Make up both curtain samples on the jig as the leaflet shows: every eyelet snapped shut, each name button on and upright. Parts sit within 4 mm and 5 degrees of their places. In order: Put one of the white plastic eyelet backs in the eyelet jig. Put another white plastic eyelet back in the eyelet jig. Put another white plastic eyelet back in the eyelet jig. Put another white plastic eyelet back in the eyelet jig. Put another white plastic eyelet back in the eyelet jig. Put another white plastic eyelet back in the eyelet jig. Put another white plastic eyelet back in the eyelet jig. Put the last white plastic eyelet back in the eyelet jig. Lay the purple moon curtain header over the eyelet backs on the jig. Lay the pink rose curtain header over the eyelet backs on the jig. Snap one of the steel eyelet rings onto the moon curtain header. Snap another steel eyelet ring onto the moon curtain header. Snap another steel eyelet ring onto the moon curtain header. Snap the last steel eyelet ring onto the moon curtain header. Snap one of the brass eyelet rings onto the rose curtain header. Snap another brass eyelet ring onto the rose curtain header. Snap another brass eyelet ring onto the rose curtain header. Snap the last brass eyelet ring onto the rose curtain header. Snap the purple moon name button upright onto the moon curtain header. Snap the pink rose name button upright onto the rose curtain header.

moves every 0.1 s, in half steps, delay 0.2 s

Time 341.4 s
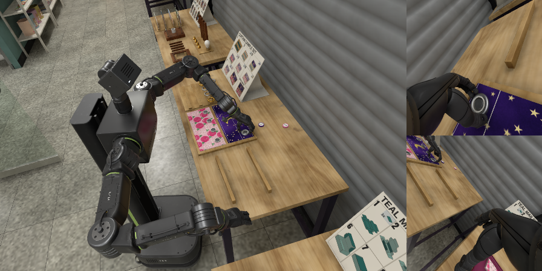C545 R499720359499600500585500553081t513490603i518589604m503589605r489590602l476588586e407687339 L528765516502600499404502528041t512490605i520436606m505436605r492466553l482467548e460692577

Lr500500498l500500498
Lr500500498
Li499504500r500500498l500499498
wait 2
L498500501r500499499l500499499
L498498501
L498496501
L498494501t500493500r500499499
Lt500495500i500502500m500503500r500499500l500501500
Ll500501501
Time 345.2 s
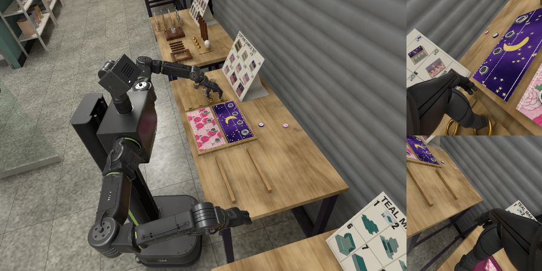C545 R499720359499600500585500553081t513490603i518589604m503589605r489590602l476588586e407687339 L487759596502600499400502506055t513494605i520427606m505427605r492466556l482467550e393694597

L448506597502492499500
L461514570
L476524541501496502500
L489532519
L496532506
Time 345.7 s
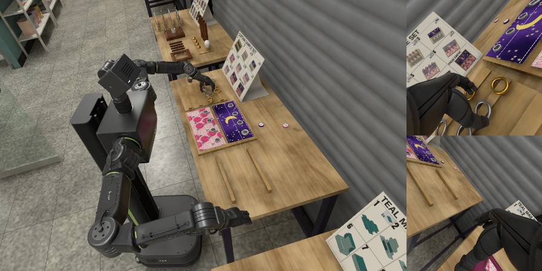C545 R499720359499600500585500553081t513490603i518589604m503589605r489590602l476588586e407687339 L477760616503600499400503500055t513494605i520427606m505427605r492466556l482467550e385696595

L501528502
L502522499
L500518500
L500512500
L497508499
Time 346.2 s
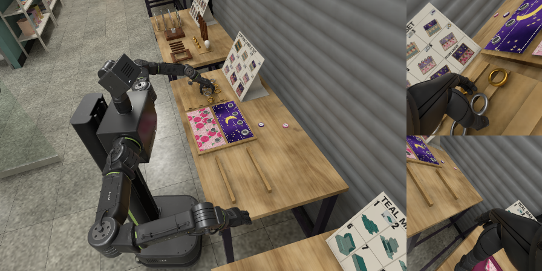C545 R499720359499600500585500553081t513490603i518589604m503589605r489590602l476588586e407687339 L477766617502600499400502499055t513494605i520427606m505427605r492466556l482467550e387697595

L499506498
hold
hold
hold
Lt500497500i500501500m500503500
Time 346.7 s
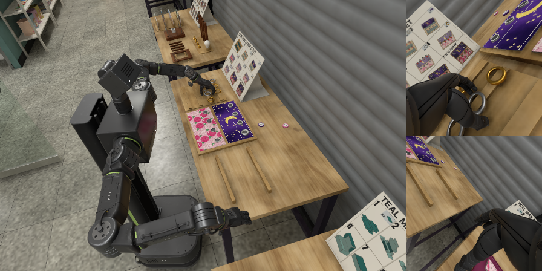C545 R499720359499600500585500553081t513490603i518589604m503589605r489590602l476588586e407687339 L477768617502600499400502499055t513494605i520427606m505427605r492466556l482467550e388697596

Lt500495500i500503500m500505500
Lt500495500m500505500
Lt500495500i500504500m500504500
Li500504500
Li500501500
Lr500500498l500500499
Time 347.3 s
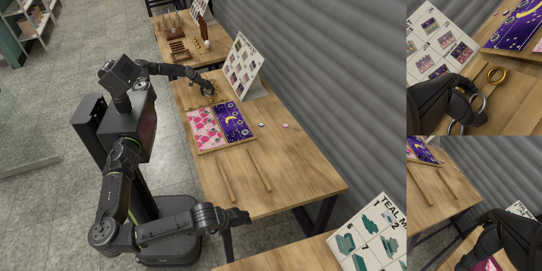C545 R499720359499600500585500553081t513490603i518589604m503589605r489590602l476588586e407687339 L477768617502600499400502499044t513489605i520432606m505433605r492466556l482467550e388697596

Lt500497500i500500499m500503500l500499498
Lr500500498
hold
Li500501500r500500499
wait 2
L497496499
L498492501
L498488501
L498482501
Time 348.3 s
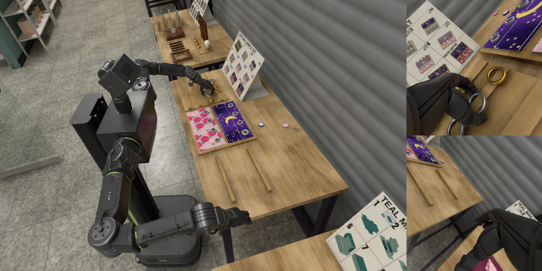C545 R499720359499600500585500553081t513490603i518589604m503589605r489590602l476588586e407687339 L477768617502600499400502499042t513488605i520433605m505434605r492466553l482466548e388697596

L497472499e487504497
Re500498500 L500464496
L511466477500502500500e493500499
Re498494501 L525472452500506500500
L540482427499508498500e516494505
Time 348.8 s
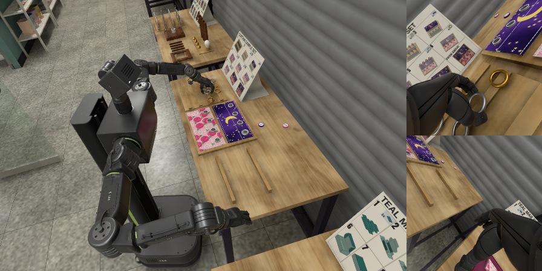C545 R499720359499600500585500553081t513490603i518589604m503589605r489590602l476588586e407687339 L477764617502600499400502499042t513488605i520433605m505434606r492466553l482466548e387697595

Re498492501 L547486410499510498500
L553494400499510498500e538496508
L555496395500512500500
L557500394500512500500
L557500394500512500500
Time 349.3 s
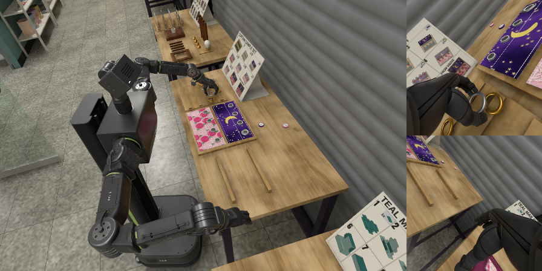C545 R499720359499600500585500553081t513490603i518589604m503589605r489590602l476588586e407687339 L485760603502600499400502504042t513488605i520433605m505434606r492466553l482466548e391694596

L559502393499512498500
L559502393499512498500
L559500393499512498500
L556498392500512500500
L555498395500510500500
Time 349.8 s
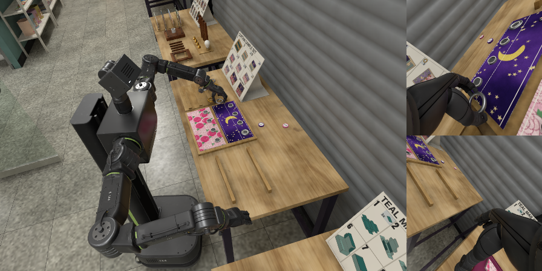C545 R499720359499600500585500553081t513490603i518589604m503589605r489590602l476588586e407687339 L497761582502600500401502512042t513488605i520433605m505434606r492466553l482466548e404693598

L555498395500510500500e597486488
L556498397499510498500
L556498397499512498500
L557498398499512498500e601488470
Re502504499 L557496398499512498500
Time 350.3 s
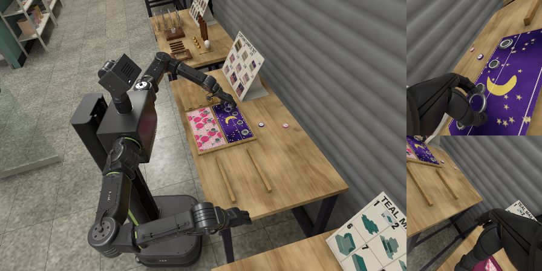C545 R499720359500600500585500553081t513490603i518589604m503589605r489590602l476588586e407686339 L510761558502600500402502521042t513488605i520433605m505434606r492466553l482466548e426691596

L551498408499510498500e591488464
L543502421500508500500
L529510446500506500500
L515520468
L505522487
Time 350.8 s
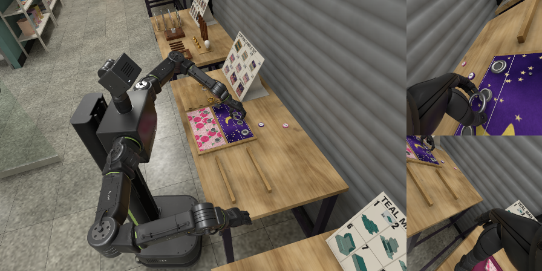C545 R499720359499600500585500553081t513490603i518589604m503589605r489590602l476588586e407686339 L520761541502600499404502527042t513488605i520433605m505434606r492466553l482466548e441689590

L501518497
hold
L499506503
hold
hold
